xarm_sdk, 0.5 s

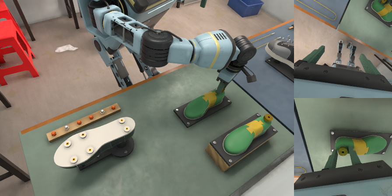R 592 -44 91, 0 0 -100, 4 -100 0, 36. L 342 129 322, 0 0 -100, 0 -100 0, 110. Base. Camera 735 -699 738, -40 47 -79, 72 70 5
right.set_servo_cartesian([591.6, -44.4, 90.8, 179.8, 0.2, 2.1])
right.set_gripper_position(278)
left.set_servo_cartesian([342.3, 128.9, 322.0, 179.9, 0.0, 0.0])
left.set_gripper_position(850)
base.move(0.0, 0.0, 0.0)

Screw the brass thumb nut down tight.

right.set_servo_cartesian([591.6, -44.4, 90.8, 179.9, 0.1, 25.0])
right.set_gripper_position(0)
left.set_servo_cartesian([342.2, 128.9, 322.1, 179.9, 0.0, 0.0])
base.move(-0.1, -0.1, 0.0)
